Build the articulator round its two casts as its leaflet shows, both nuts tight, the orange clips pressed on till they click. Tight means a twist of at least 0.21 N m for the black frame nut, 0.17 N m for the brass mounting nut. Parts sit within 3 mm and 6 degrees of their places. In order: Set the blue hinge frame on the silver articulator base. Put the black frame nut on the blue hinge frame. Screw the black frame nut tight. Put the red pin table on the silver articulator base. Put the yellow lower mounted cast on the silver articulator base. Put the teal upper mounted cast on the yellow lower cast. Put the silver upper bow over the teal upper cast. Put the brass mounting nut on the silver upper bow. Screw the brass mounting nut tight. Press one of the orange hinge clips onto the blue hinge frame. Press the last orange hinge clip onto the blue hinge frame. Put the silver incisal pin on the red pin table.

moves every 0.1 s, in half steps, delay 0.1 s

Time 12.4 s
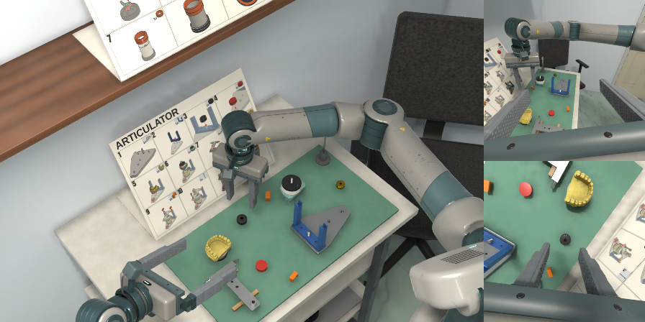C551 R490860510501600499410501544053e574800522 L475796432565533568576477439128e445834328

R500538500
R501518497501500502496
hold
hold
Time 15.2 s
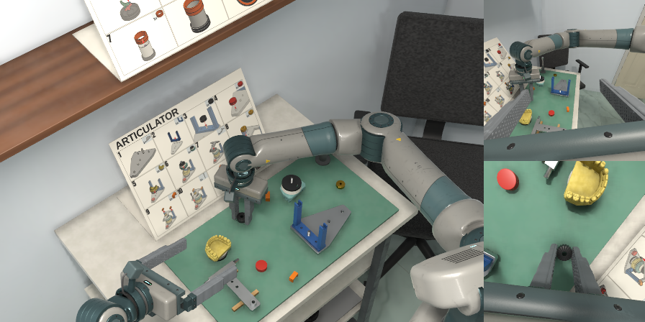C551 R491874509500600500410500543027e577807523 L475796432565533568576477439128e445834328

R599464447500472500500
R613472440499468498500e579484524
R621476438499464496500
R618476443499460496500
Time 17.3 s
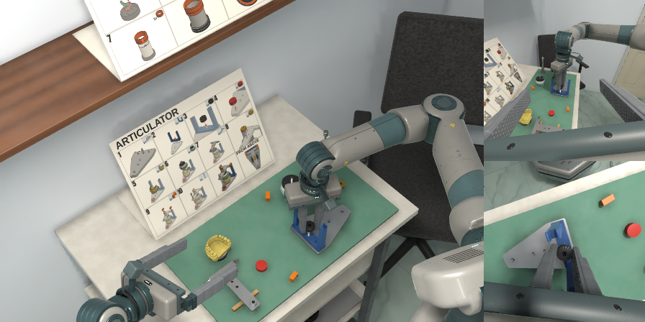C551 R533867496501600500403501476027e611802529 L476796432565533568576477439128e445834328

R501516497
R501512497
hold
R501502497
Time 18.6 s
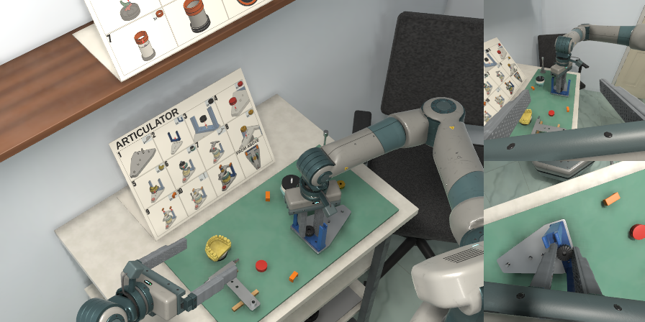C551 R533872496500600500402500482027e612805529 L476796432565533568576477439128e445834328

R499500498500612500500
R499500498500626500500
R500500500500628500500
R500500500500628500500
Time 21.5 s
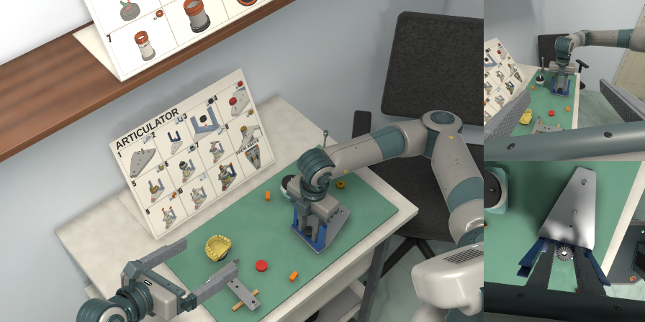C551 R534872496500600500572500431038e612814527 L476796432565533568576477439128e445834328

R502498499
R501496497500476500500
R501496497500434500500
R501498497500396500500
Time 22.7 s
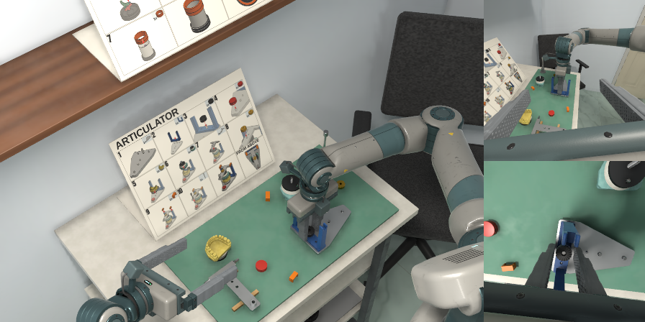C551 R534872496500600500562500578035e612810528 L476796432565533568576477439128e445834328

R502498499500366500500
R502498499500366500500
R502498499500366500500
R501498497500366500500
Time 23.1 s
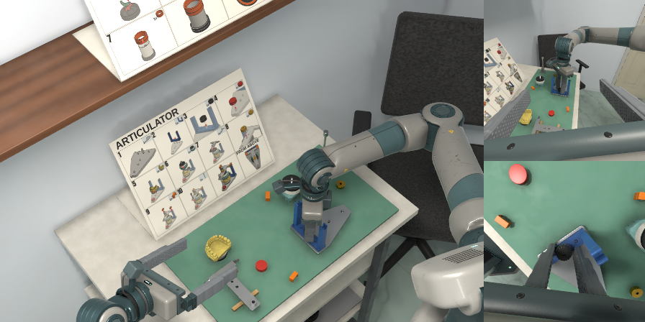C551 R534872496500600501489499599035e612808529 L476796432565533568576477439128e445834328

R499498498500366500500e494486502
R501498497499366498500
R502496499499366498500
R501498497499366498500
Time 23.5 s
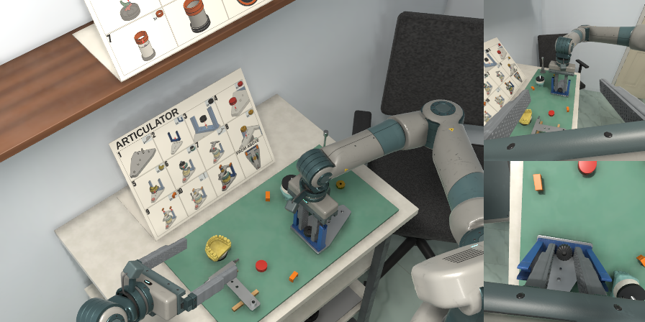C551 R534872496500600501422500562035e612806529 L476796432565533568576477439128e445834328

R499498498500366500500
R499498498500366500500
R502498499500366500500
R502498499500368500500e496488501
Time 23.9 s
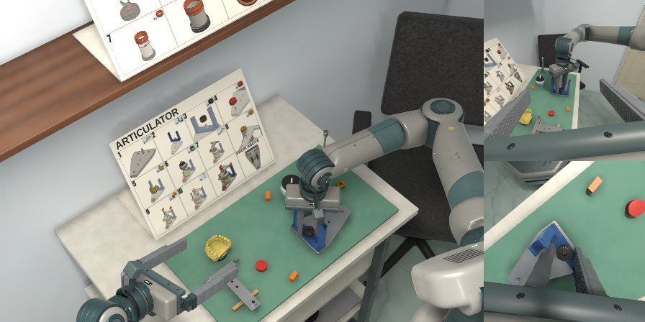C551 R533872496500600501401500489035e612805529 L476796432565533568576477439128e445834328

R501498497500368500500
R501498497500366500500
R501496497500366500500
R501496497499388498500
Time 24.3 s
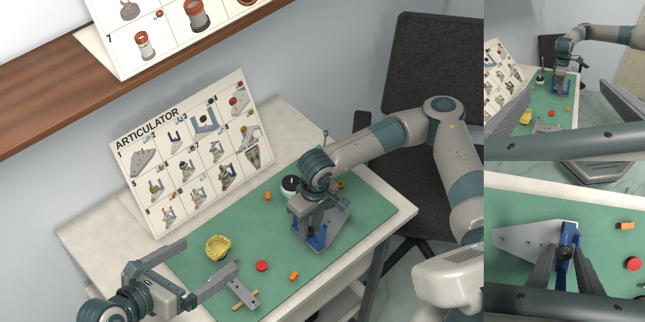C551 R534872496500600500437500422035e612803529 L476796432565533568576477439128e445834328

R501498497499432498500
R501498497500470500500
hold
R502498499500498500478
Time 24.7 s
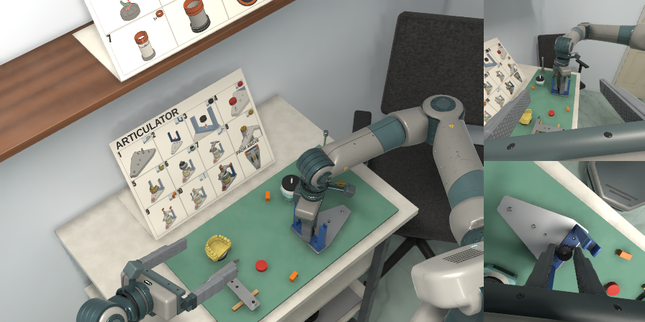C551 R534872496500600500464500407035e612803529 L476796432565533568576477439128e445834328

hold
hold
hold
R502500499500524500500
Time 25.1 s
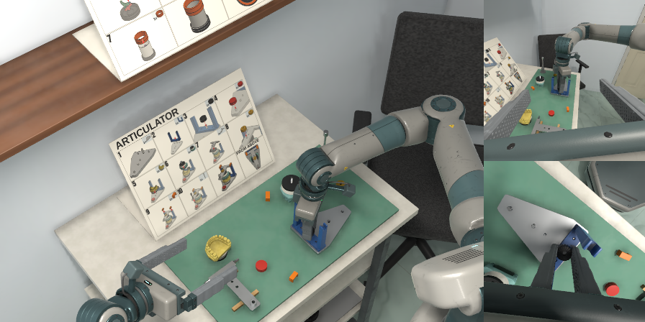C551 R534872496500600500464500407026e612803529 L476796432565533568576477439128e445834328

R502500499502566499500
R502500499502604499500e494500500
R502500499502626499500
R502500499500632500500
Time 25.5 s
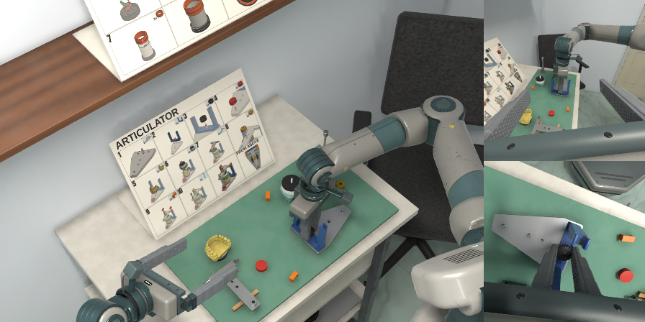C551 R534872496500600500425500434026e612803529 L476796432565533568576477439128e445834328

R502500499500634500500
R502500499500634500500
R502500499502634499500
R502500499502634499500
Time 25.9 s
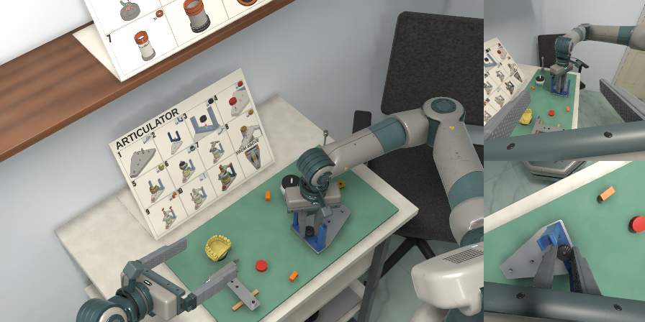C551 R533872496500600500400500507026e612805529 L476796432565533568576477439128e445834328

R502500499500634500500e497508499
R502500499500634500500
R502500499500634500500
R502500499500634500500
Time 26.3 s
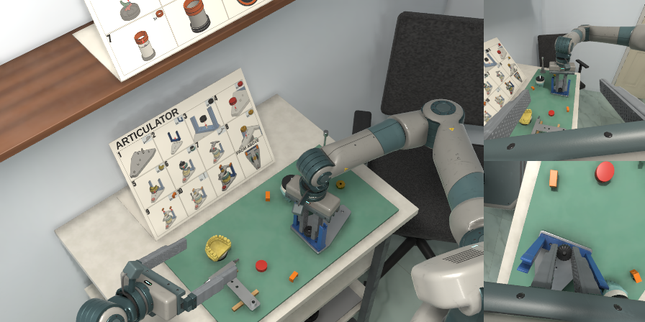C551 R533872496500600500434500575026e612806529 L476796432565533568576477439128e445834328

R502500499500636500500
R502500499502636499500
R502500499502634499500e496506499
R502500499500634500500
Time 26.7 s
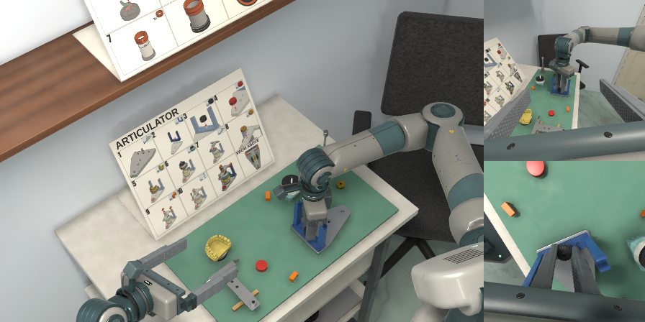C551 R533872496500600500507500600026e612808528 L476796432565533568576477439128e445834328

R502500499500634500500
R502500499502634499500
R502500499502634499500
R502500499502634499500
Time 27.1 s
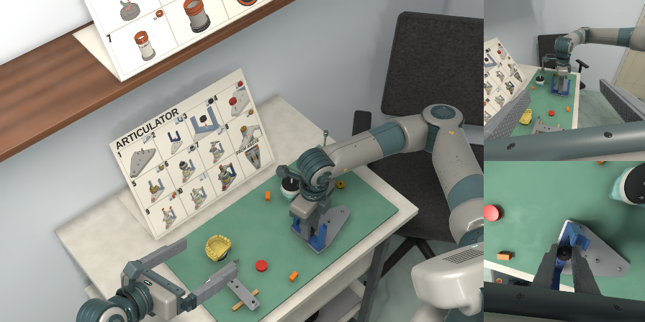C551 R533872496500600500575500566026e612810528 L476796432565533568576477439128e445834328

R502500499502634499500
R502500499502634499500e493508498
R502500499502634499500
R502500499500634500500
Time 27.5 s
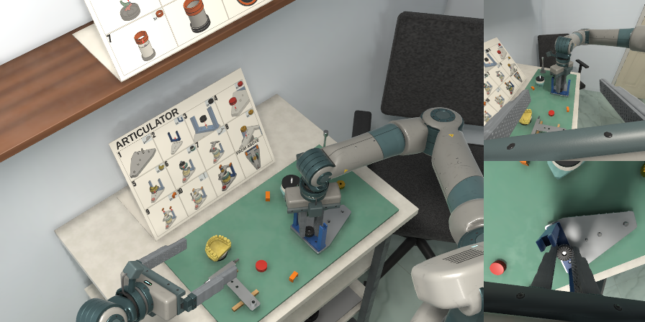C551 R534872496500600500600500493026e612812528 L476796432565533568576477439128e445834328

R502500499500634500500
R502500499500610500500
R502500499500570500500
hold
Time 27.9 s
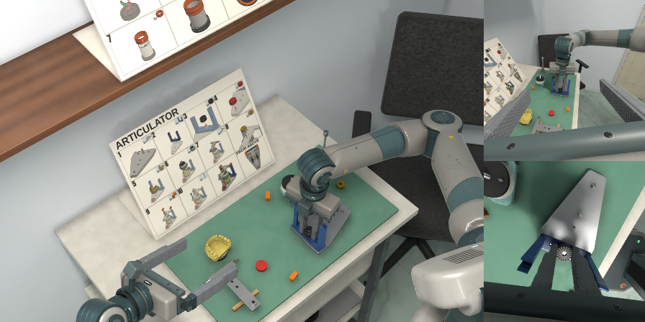C551 R534872496500600500575500434026e612814527 L476796432565533568576477439128e445834328

hold
hold
hold
R502498499500500500514
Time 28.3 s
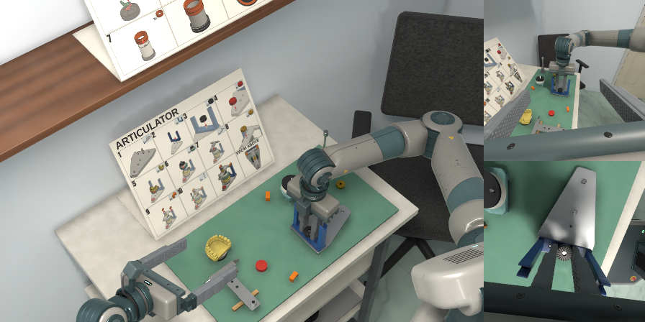C551 R534872496500600500572500430026e612814527 L476796432565533568576477439128e445834328

R502498499500500500509
hold
hold
R499498498500492500500
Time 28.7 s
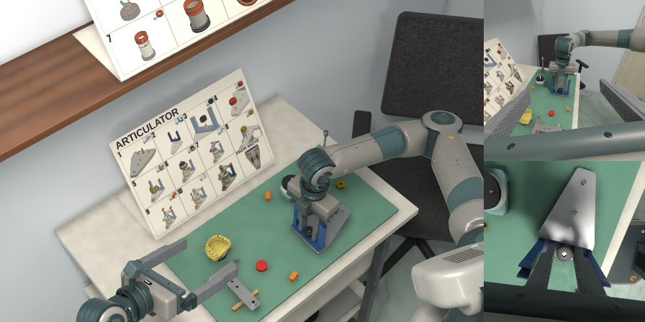C551 R534872496500600500572500430035e612814527 L476796432565533568576477439128e445834328

R499498498500456500500
R499498498500414500500
R501498497500382500500e497486503
R501498497500370500500
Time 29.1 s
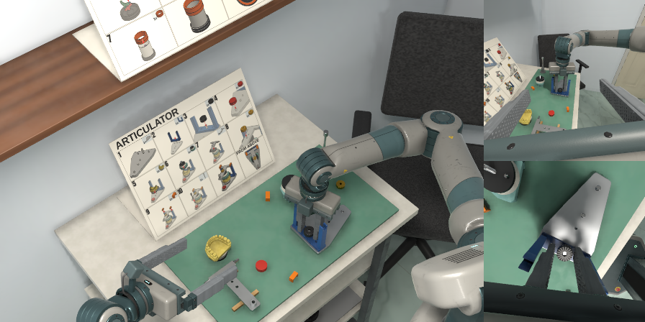C551 R533872496500600500593500463035e612813527 L476796432565533568576477439128e445834328

R501498497500366500500
R501498497500366500500
R501498497500366500500
R501498497500366500500e497486503
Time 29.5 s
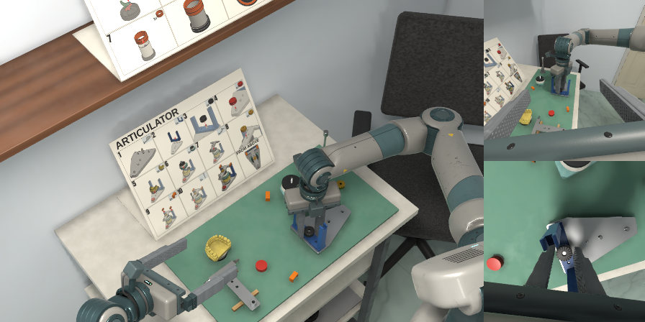C551 R533872496500600500592500539035e612811528 L476796432565533568576477439128e445834328

R501498497500366500500
R502498499500366500500
R502498499500366500500
R502498499500366500500
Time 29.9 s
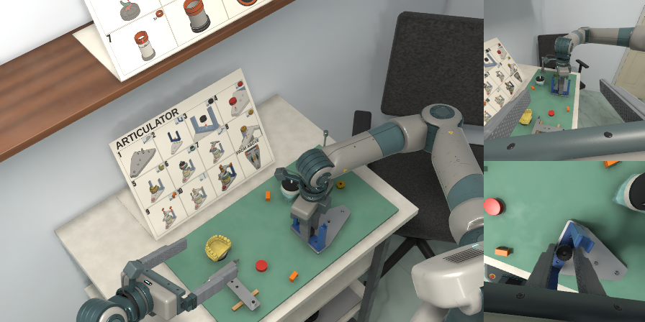C551 R534872496501600500537499593035e612809528 L476796432565533568576477439128e445834328

R499498498500366500500
R501498497500366500500e501488504
R501498497498366501500
R501498497500366500500
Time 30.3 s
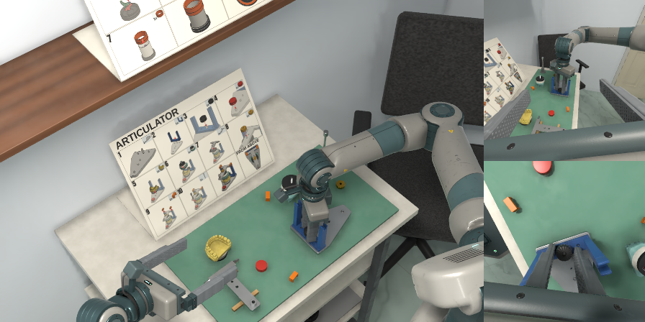C551 R534872496500600500461500592035e612807529 L476796432565533568576477439128e445834328

R502498499500366500500
R502498499500366500500
R502498499500366500500e496488501
R499498498500366500500
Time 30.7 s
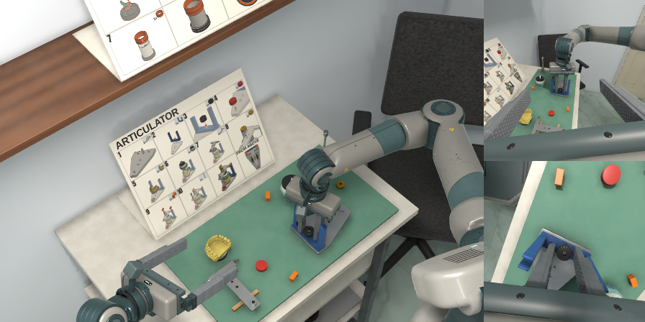C551 R534872496500600500407500537035e612806529 L476796432565533568576477439128e445834328

R499498498500366500500
R501498497499366498500
R501498497499366498500
R501498497500366500500
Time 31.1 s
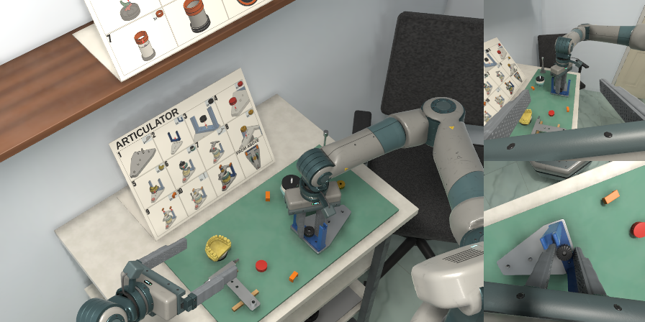C551 R534872496500600500408500461035e612804529 L476796432565533568576477439128e445834328

R501498497500366500500e494486502
R502498499500366500500
R502496499500366500500
R502498499500374500500
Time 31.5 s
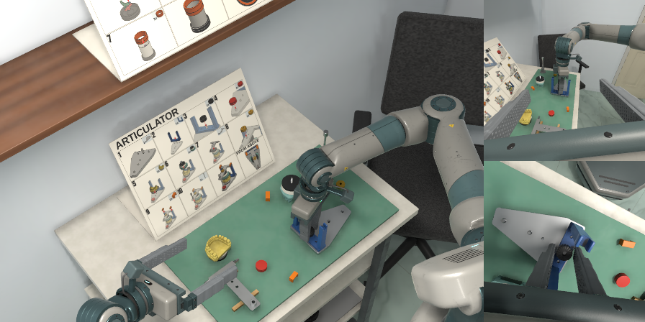C551 R534872496500600500463500407035e612802529 L476796432565533568576477439128e445834328

R501498497500410500500
hold
hold
R499498498500496500478
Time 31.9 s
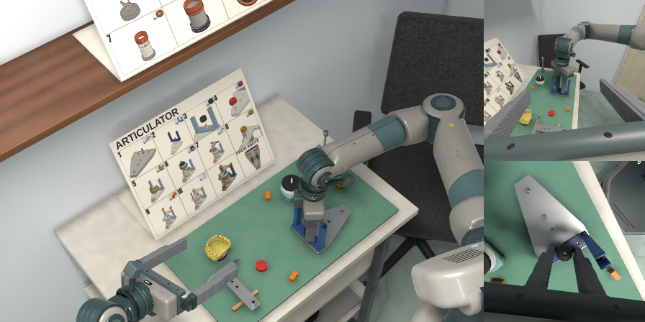C551 R534872496500600500501500400035e612802530 L476796432565533568576477439128e445834328

hold
hold
hold
R502498499501508502500
R502498499503544501500
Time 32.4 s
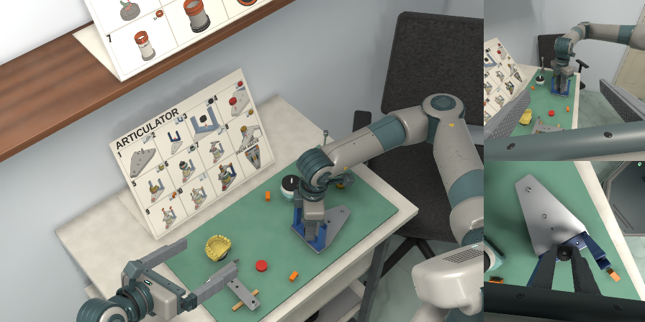C551 R534872496500600500501500400026e612802529 L476796432565533568576477439128e445834328

R502498499502586499500
R502498499500618500500
R500498500500630500500e496506499
R500498500500632500500
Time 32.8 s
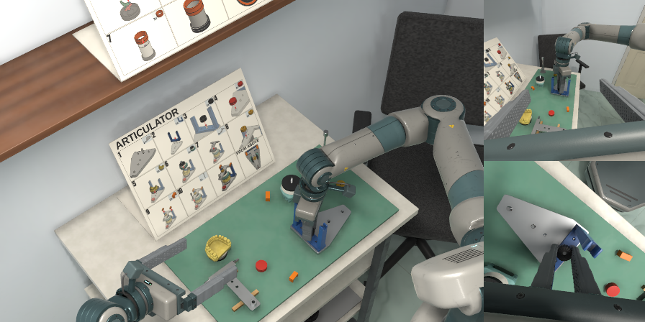C551 R534872496500600500447500415026e612803529 L476796432565533568576477439128e445834328

R502498499502634499500
R502498499502634499500
R502498499502634499500
R502498499500634500500e497506499
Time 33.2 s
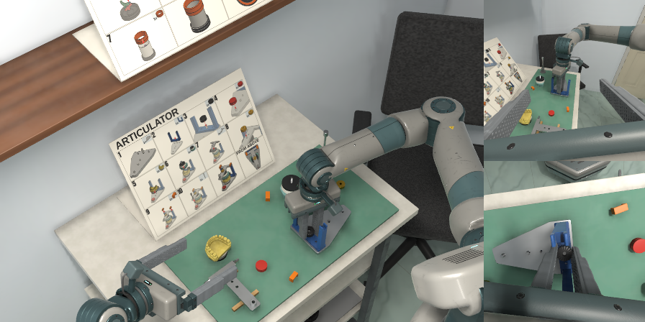C551 R533872496500600500403500478026e612805529 L476796432565533568576477439128e445834328

R502498499500634500500
R502498499500634500500
R502498499502634499500
R502498499500634500500
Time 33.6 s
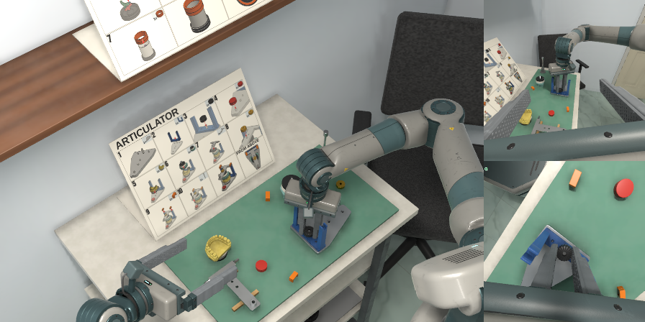C551 R533873496500600500415500553025e612806529 L476796432565533568576477439128e445834328

R502498499500634500500
R502498499500634500500e497508499
R502498499502634499500
R502498499500634500500
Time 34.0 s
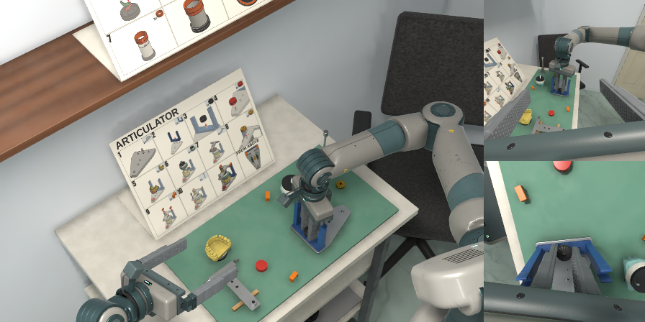C551 R533873496500600500477500597025e612808529 L476796432565533568576477439128e445834328

R502498499500634500500
R502498499500636500500
R501498497502634499500e496508499
R501498497502634499500
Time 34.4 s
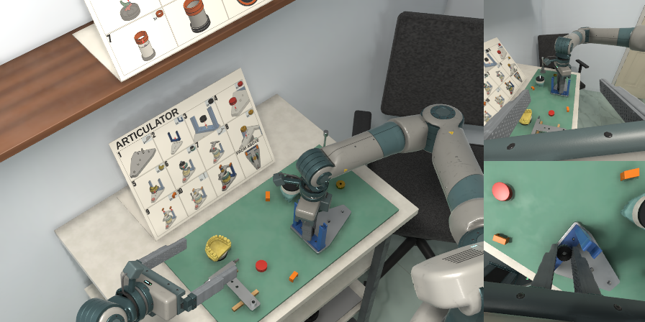C551 R533873496500600500553500585025e612810528 L476796432565533568576477439128e445834328

R501498497502634499500
R501498497500634500500
R501498497500634500500
R501498497500634500500e495510497
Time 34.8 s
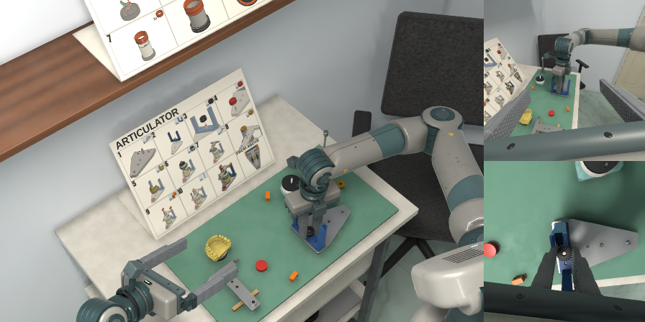C551 R533873496500600500597500522025e612812528 L476796432565533568576477439128e445834328

R501498497500634500500
R501498497500634500500
R501498497500628500500
R501498497500592500500
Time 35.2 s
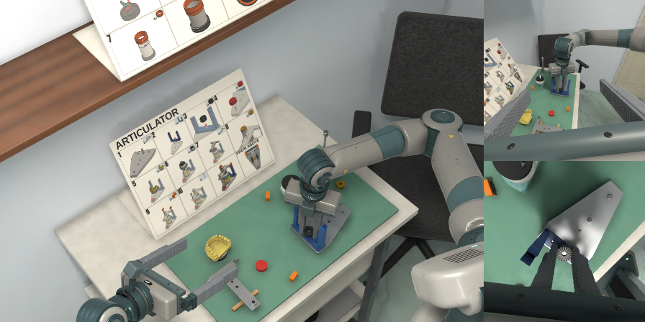C551 R533873496500600500585500448025e612813527 L476796432565533568576477439128e445834328

hold
hold
hold
hold
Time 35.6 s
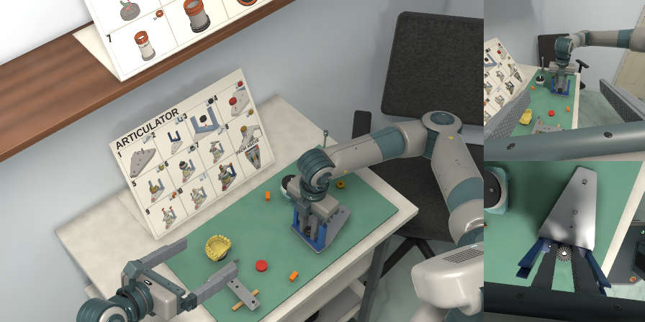C551 R534873496500600500572500431025e612814527 L476796432565533568576477439128e445834328

R501498497500500500515
R501498497500500500509
R501498497500494500500
R502498499500456500500
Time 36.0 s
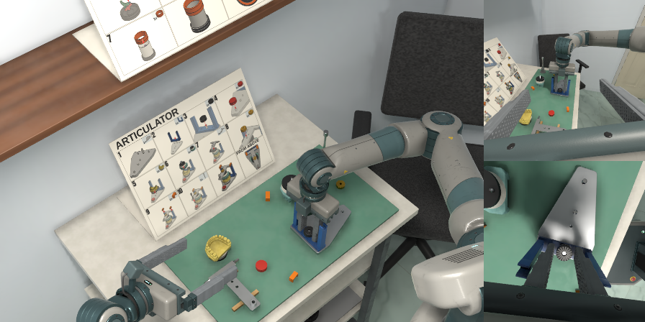C551 R534873496500600500573500431034e612814527 L476796432565533568576477439128e445834328

R502498499500414500500e494488502
R502498499500382500500
R501498497500370500500
R499498498500368500500
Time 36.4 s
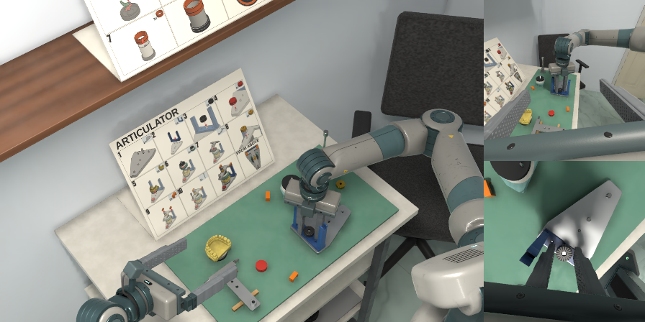C551 R534873496500600500598500482035e612812528 L476796432565533568576477439128e445834328

R499498498500366500500
R499498498500366500500e499486504
R501498497500366500500
R502496499500366500500
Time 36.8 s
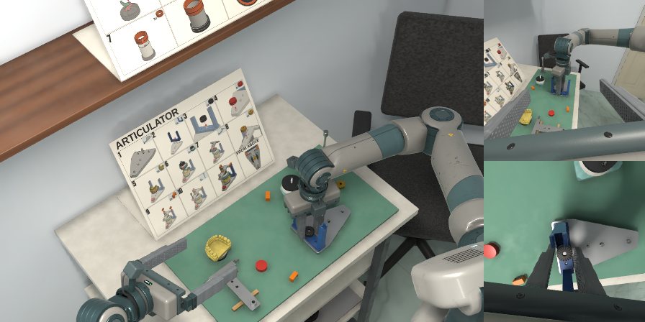C551 R533873496500600500582500557035e612810528 L476796432565533568576477439128e445834328

R502498499500366500500
R502498499500366500500
R501498497500366500500
R501496497500366500500e497484503
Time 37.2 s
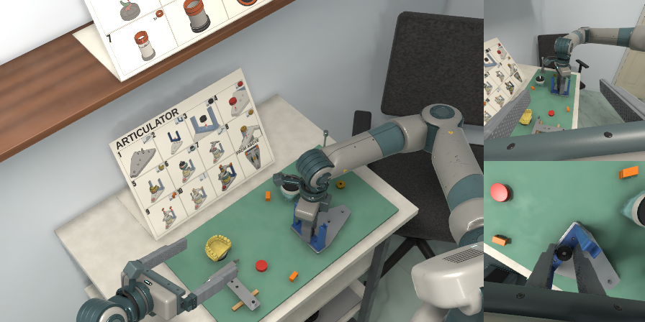C551 R533873496500600500518499598035e612809528 L476796432565533568576477439128e445834328

R501498497500366500500
R501498497500366500500
R501498497500366500500
R502498499500366500500
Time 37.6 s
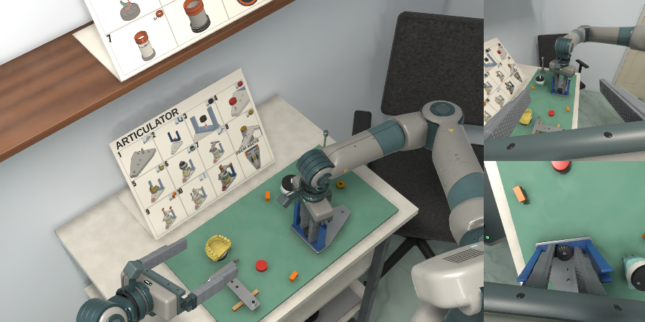C551 R533873496500600501443499582035e612807529 L476796432565533568576477439128e445834328

R502498499499366498500
R502498499499366498500
R501498497499366498500e497488503
R499498498500366500500
